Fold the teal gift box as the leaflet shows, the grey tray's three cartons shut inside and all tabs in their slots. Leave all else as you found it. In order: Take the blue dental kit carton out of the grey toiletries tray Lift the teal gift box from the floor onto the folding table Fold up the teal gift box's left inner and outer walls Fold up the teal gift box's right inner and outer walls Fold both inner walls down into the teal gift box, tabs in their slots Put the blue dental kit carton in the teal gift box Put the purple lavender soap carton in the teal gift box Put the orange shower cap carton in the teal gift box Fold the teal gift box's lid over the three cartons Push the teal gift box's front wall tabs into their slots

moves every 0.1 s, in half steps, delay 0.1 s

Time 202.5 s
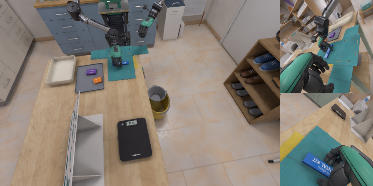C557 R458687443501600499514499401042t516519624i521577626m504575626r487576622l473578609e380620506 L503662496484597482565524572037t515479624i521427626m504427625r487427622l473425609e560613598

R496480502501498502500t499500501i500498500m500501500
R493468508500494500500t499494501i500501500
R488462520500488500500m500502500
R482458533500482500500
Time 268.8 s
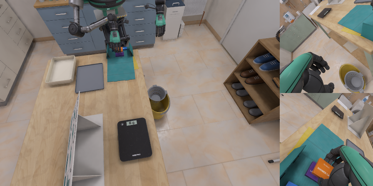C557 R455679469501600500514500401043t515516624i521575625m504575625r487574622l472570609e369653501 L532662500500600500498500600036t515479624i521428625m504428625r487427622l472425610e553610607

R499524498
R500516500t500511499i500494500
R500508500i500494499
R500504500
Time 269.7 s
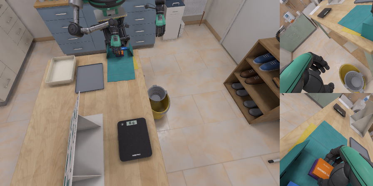C557 R455683469501600500514500401044t515515625i521575625m504574625r487574622l472570609e368654502 L532662500500600500498500600036t515479624i521428625m504428625r487427622l472425610e553610607

Rt500499500i500501500m500501500r500501500l500501500
Rt500499500i500502500m500502500r500502500l500502500
Rt500498500i500502500m500503500r500503500l500503500
Rt500497500i500503500m500503500r500504500l500504500
Rt500495500i500506500m500506500r500508500l500510500
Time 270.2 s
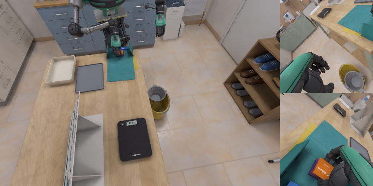C557 R455683469501600500514500401049t515513625i521577625m504577625r487576622l472572609e368654502 L532662500500600500498500600036t515479624i521428625m504428625r487427622l472425610e553610607

Rt500498500l501509500
hold
Rl500504500
Rm500501500l500504500
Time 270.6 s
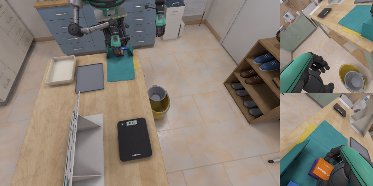C557 R455683469501600500514500401057t515510625i521582625m504582625r487583622l473584609e368654502 L532662500500600500498500600036t515479624i521428625m504428625r487427622l472425610e553610607

hold
R500494500l500501500
R500486500
R500470500
R497454499
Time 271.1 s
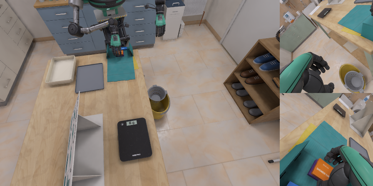C557 R455680469501600500514500401057t515510625i521582625m504583625r487583622l473586609e369653501 L532662500500600500498500600036t515479624i521428625m504428625r487427622l472425610e553610607

R492438502
R482424505
R474422507
R469432506e489478483
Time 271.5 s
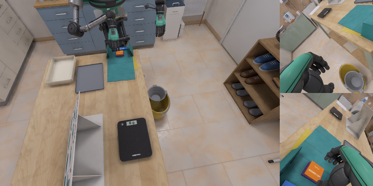C557 R451663470501600500514500401057t515510625i521582625m504583625r487583622l473586609e369650498 L532662500500600500498500600036t515479624i521428625m504428625r487427622l472425610e553610607

R473454506
R485478502
hold
hold
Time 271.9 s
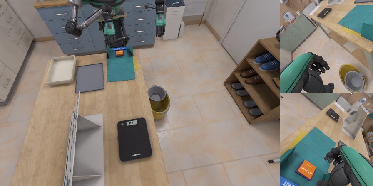C557 R448659470501600500514500401057t515510625i521582625m504583625r487583622l473586609e367648497 L532662500500600500498500600036t515479624i521428625m504428625r487427622l472425610e553610607

hold
B500501497
B499503486
B497506470
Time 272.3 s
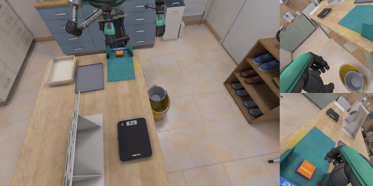C557 R446659470501600500511500401057t515510625i521582625m504583625r487583622l473586609e367648498 L531662498500600500501500600036t515479624i521428625m504428625r487427622l472425610e554609606

B495510455
B494513444
B494515435
B493516429
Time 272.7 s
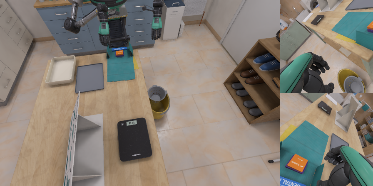C557 R433659473501600500496500400057t515510625i521582625m504583625r487583622l473586609e359648512 L522662487500600500516500599036t515479624i521428625m504428625r487427622l472425610e561610589

R502500499 B493517427
B493516430
B494514437
B495512447
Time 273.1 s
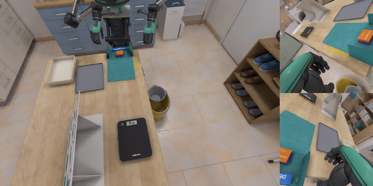C557 R418659478501600500476500403057t515510625i521582625m504583625r487583622l473586609e352648533 L507662475500600500535500594036t515479624i521428625m504428625r487427622l472425610e565610567

B496510460
B497506476
B499502490
hold
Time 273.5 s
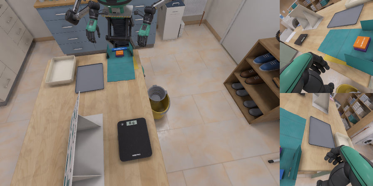C557 R412659482501600500468500405057t515510625i521582625m504583625r487583622l473586609e351648541 L500662471500600500543500590036t515479624i521428625m504428625r487427622l472425610e566610558

hold
hold
hold
hold
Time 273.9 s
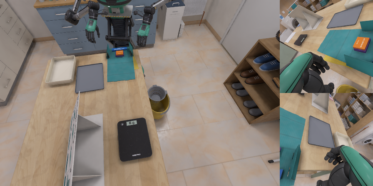C557 R411659481501600500468500405057t515510625i521582625m504583625r487583622l473586609e351648541 L500662471500600500543500590036t515479624i521428625m504428625r487427622l472425610e566610557

hold
Le498514501
Le496526502
Le494534501
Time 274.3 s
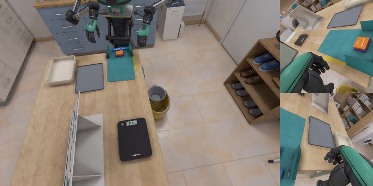C557 R411659481501600500468500405057t515510625i521582625m504583625r487583622l473586609e351648541 L500662471500600500543500590036t515479624i521428625m504428625r487427622l472425610e566612558

Le492540502
Le491548505
Le487558505
Le480570504
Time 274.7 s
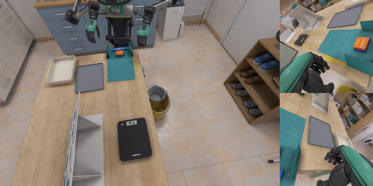C557 R412659481501600500468500405057t515510625i521582625m504583625r487583622l473586609e351648541 L500662471500600500543500590036t515479624i521428625m504428625r487427622l472425610e564622559

Le474570503
hold
hold
R504502500498492501500t500499500i500502500m500501500r501501500l500501500 L495500491498494505500t500502500i500498500m500498500r500498500l500498500
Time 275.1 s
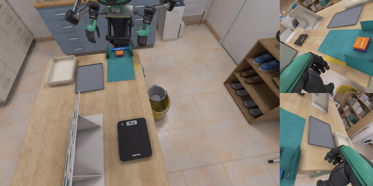C557 R412659481501600500468500405057t515510625i521582625m504583625r487583622l473586609e351648541 L500662471500600500543500590036t515479624i521428625m504428625r487427622l472425610e561631559

R510504497496484500500t500493500i500507500m500507500r501507500l500503500 L490502482498488513500t500507500i500493500m500492500r500493500l500493500
R515506494495478498500t500488500i500513500m500512500r500512500l500508498 L487504473499482519500t500512500i500487500m500487500r500488500l501488500
R517508493493476499500t500487500i500513500m500513500r500513500l500509497 L485504465499480523500t500516500i499484500m500484500r500486500l501488499
R517510493493472499500 L481506462497478524500t500518500i499483500m500483500r500483500l501488497
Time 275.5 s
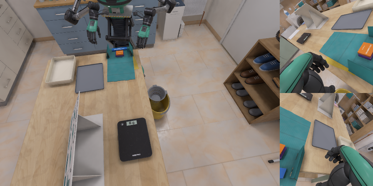C557 R414661480501600496482496402080t515499625i521595626m504594625r487595622l472593607e349648542 L497663465487599499532505595061t515490624i521415626m504415625r487415622l473413610e558636558

R515508494493472499500 L481506462496476525500t501516501i500483500m500483500r500483500l500488495
R515508494493472499500 L481506462496476525500t501515499m500484500r500486500l500488495
R517508493491472500500 L481506462496476525500t500510499i500493499r500492500l499490495
R518510492490470499500 L482506464496476525500i500496499r500494499
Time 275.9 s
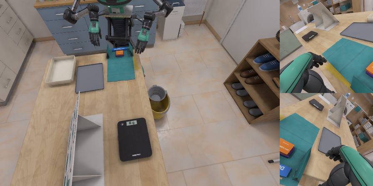C557 R418663478502600491504491400087t515496625i521598626m504598625r488598622l472596606e346648545 L493664457470595493513512598096t515510624i521397625m504395625r487397622l472398604e552644556

R518510495492470498500 L482506464497478527500
R518508495493472499500 L481504465497478527500
R517508493493472499500 L481506465496476525500
R520508496493476499500 L489508463496478525500
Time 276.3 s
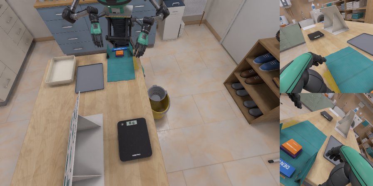C557 R422665477505599486525485404087t515496625i521598626m504598625r488598622l472596606e343647547 L488665449454587484493514599096t515512623i521396625m504393625r487393621l472395602e545651555

R527510499492482498500 L498510460494484526500
R540508506492492498500 L511508457493490529500
R549508510492500498500e528514489 L523508455490494531500
R557508512492504498500 L532508455488496532500
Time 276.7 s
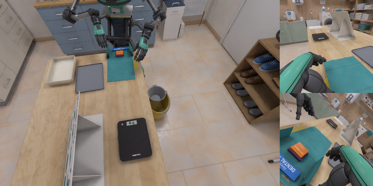C557 R430667477507598481532480407087t515496625i521598626m504598625r488598622l472596606e346649546 L489667439438575476482516597096t515512623i521396625m504393625r487393621l472395602e540656554

R558510514494508497500 L538510456486498533500
R557510517495510498500 L538512454486498533500
R557510517493510499500 L538512449485498531500
R556510515492508498500 L536512450487498530500
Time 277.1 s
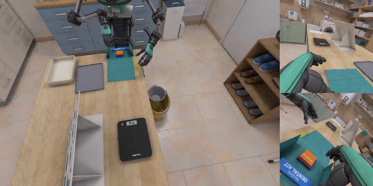C557 R442669480507597476526475407087t515496625i521598626m504598625r488598622l472596606e357654544 L497668429423555469477521595096t515512623i521396625m504393625r487393621l472395602e537657551

R555510513494508497500 L534512454489500529500
R548508512495508498500 L528512459489500526500
R537506509495506498500 L520508466491498521500
R521502505 L510504481495498512500
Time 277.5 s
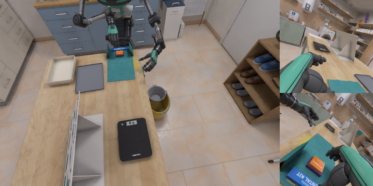C557 R452670482507595471520470407087t515496625i521598626m504598625r488598622l472596606e366658543 L503670419414537465472523593096t515512623i521396625m504393625r487393621l472395602e527659542

R506500503
hold
hold
hold
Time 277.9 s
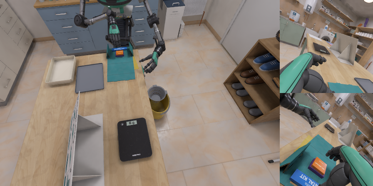C557 R453671483507595471520470407087t515496625i521598626m504598625r488598622l472596606e367658543 L503670419413535465472523593096t515512623i521396625m504393625r487393621l472395602e526659541

hold
hold
R497500499
hold
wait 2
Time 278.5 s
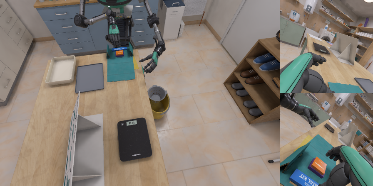C557 R453671482507595471520470407087t515496625i521598626m504598625r488598622l472596606e367658543 L503670419413535465472523593096t515512623i521396625m504393625r487393621l472395602e526659541

R503520501e496500502 L496512497
R504542500498500501500e495504507 L491522496
R504550500496500500500e494508515 L490524494
R504546498 L493518492498500501500
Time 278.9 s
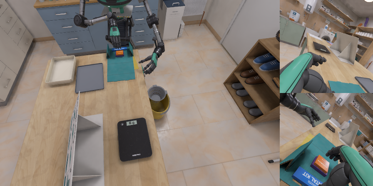C557 R454678482507595469520468407087t515496625i521598626m504598625r488598622l472596606e366659545 L501674418413535465472523593096t515512623i521396625m504393625r487393621l472395602e524659540

R503536496497500499500 L494514494
R502522492 L495512496
R502510487 L495512496
R502502487 L494512497
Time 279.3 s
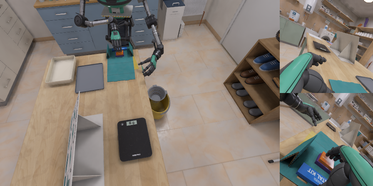C557 R454683480507594468520467408087t515496625i521598626m504598625r488598622l472596606e366660546 L500676417413534465472524593096t515512623i521396625m504393625r487393621l472395602e522659538

R499500494502500499500 L494510497
R496502505 L496510497
R494502510496500500500 L495510498
R495504512490500499500 L492510498
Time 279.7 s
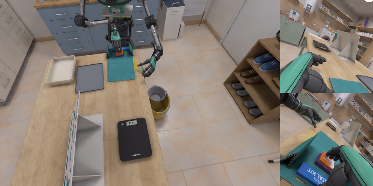C557 R454683480507594468520467408086t515497625i521598626m504598625r488598622l472596606e365660546 L499679416413534465472524593096t515512623i521396625m504393625r487393621l472395602e520659537

R497506511485500497500t500499499 L492510498
R497506511483500498500 L490510499
R498506508483500498500t500497499 L490510499
R497506506487500498500t499497499 L493510499
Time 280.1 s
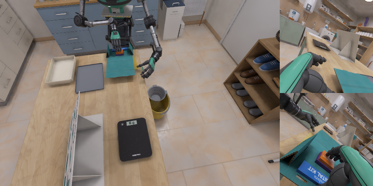C557 R453683482509590457519456412085t516498624i521598626m504598625r488598622l472596606e363661550 L497681416413534465472524593096t515512623i521396625m504393625r487393621l472395602e518659537

R497506504493500499500t499496499 L496506500
hold
hold
Rt499496500
hold
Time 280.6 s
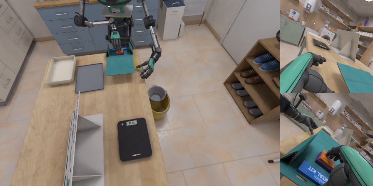C557 R453683482510588454519453414086t515497624i521598626m504598625r488598622l472596606e362662551 L497682416413534465472524593096t515512623i521396625m504393625r487393621l472395602e518660537

Rt499496500 L487500498
Rt499495499 L473500497
R498506501 L463500495
R498504501t499496499 L460500494
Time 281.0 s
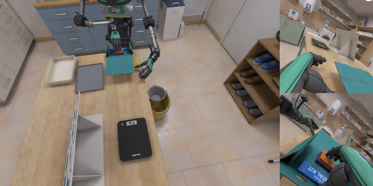C557 R453683482510588454519453414087t515496625i521598626m504598625r488598622l472596606e363662551 L492682415413534465472524593096t515512623i521396625m504393625r487393621l472395602e516660537

R497502504503500501500m501499501 L465498494
R498498505504500500500 L472496495
R498492508506500499500m500499500 L483498498
R498490513507500501500t500500499
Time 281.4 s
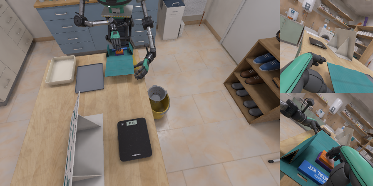C557 R453683484510590457519456412090t514493624i521598626m505597626r488598622l472596606e362662551 L486682414413534465472524593096t515512623i521396625m504393625r487393621l472395602e514661536

R497496515t500502500e496496497
R500502516500500500500t501503501m500501500
R500508512497500499500
R500512509497500499500
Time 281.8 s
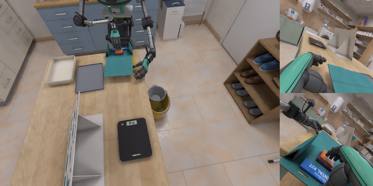C557 R453683487510590458519457412088t515495624i521598626m504598625r488598622l472596606e361662551 L486682414413534465472524593096t515512623i521396625m504393625r487393621l472395602e514661536

R500512500
R500510491 L501498497
R502506483 L501498493
R503506476503500501500 L499498487t502500500
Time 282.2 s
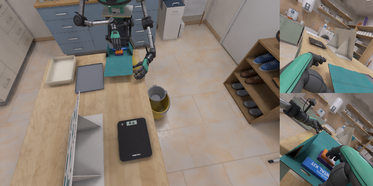C557 R453685485510590457519456412089t515494624i521598626m504599625r488598622l472596606e362662552 L486682414413534465472524593096t514512623i521396625m504393625r487393621l472395602e513660536

R503506469 L502500478
R503508464504500500500m500499500 L504502470
R503510464505500502500t499505500 L504502470
R501510470505500502500 L503500473
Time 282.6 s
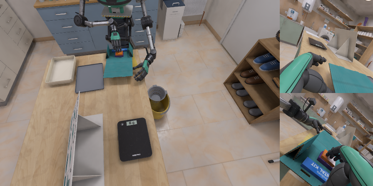C557 R454685479509591459519458411092t515492624i521598625m504600625r488598622l472596606e364661549 L486682409413534465472524593096t514512623i521396625m504393625r487393621l472395602e511656529

R500512479507500501500t499507501m500497501 L502496483502500499500t502501499
R499514489508500502500t499507501i500499500 L503488494504500498500t502503499
R500512496508500502500t499507501i500498500m500495501 L504474503506502494500t503504498
R499512498m500494501 L500456509510504490500
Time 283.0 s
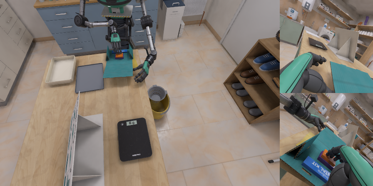C557 R454686477509592462519461410092t515494623i521600625m504602625r488598622l472596606e365661547 L487678407414538467473522594096t514514621i521396625m504393625r487393621l472395602e513654528

R499514498505500502500t500507501i500497500m500492501 L497444515515506485500
Rt500507502i500496501 L494436522519508480500
Rt500507502m500491502 L489440526524508478500t504501500
Rt500508502m500490502 L487448530526508477500t505502500
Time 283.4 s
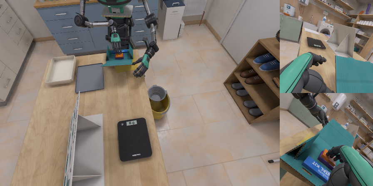C557 R454686477509592462519461410092t515494624i521600625m504602624r488598622l472596606e365661547 L486668412418552476480514597096t513514621i521396625m504393625r487393621l472395602e525652532

Ri500495501m500489502 L487456530526510477500
L486464528527510474500t506503499e535460485
Rm500488501e499496494 L486472528527510474500
Rt500509501i500495501m500487501 L484478529525510475500
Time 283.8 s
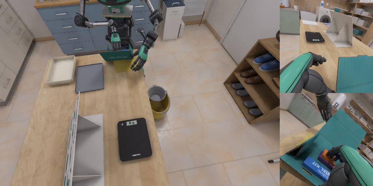C557 R454686477509592462519461410091t515494624i521599625m504602625r488598622l472596606e365660547 L483661419429570492488499599096t516513622i521396625m504393625r487393621l472395602e533644529

Rm500486501 L481482528525510475500
L481488528527510474500
Rt500510501m501485501 L480492527527510474500
Rt500510502 L478494526525510475500t502504498
